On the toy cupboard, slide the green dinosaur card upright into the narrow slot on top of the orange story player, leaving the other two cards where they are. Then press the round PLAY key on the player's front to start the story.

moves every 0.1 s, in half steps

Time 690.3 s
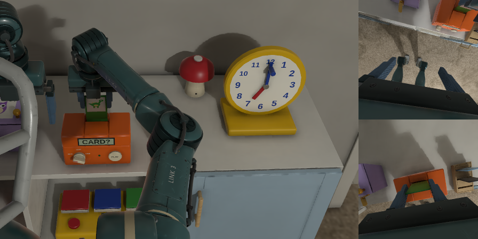C542 R457698479494596527599502512053e504655405 L430665426503600499600498507110e363625392

R500512500
R500512500
R500512502
R500512500
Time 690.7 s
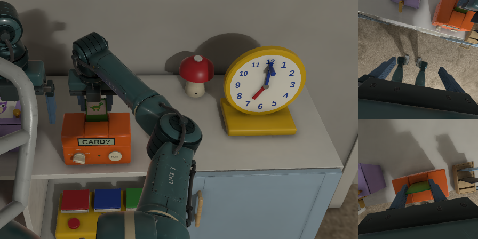C542 R457701479494596527599502512053e504656405 L430665426503600499600498507110e363625392

R500510500
R500510500
R500512500
R500512500
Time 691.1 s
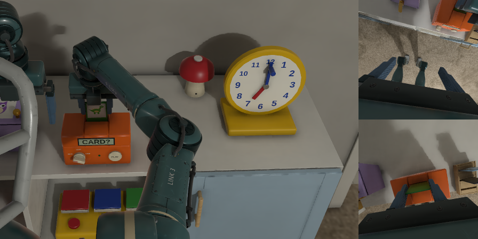C542 R457703479495596527599502512053e504657405 L430665426503600499600498507110e363625392

R500510500
R500512500
R500512500
R500510500
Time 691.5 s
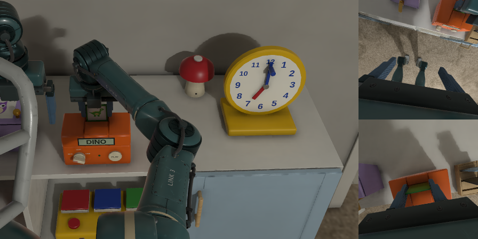C542 R457705479494596527599502512053e504658405 L430665426503600499600498507110e363625392

R500500500
hold
hold
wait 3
R500500500500500500517
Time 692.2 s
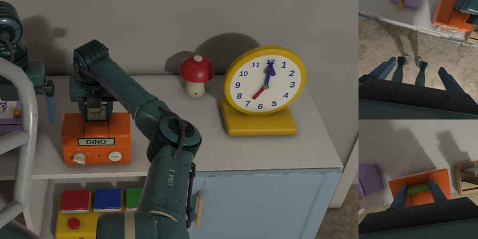C542 R457705479494596527599502512053e504658405 L430665426503600499600498507110e363625392

hold
hold
hold
R499498496
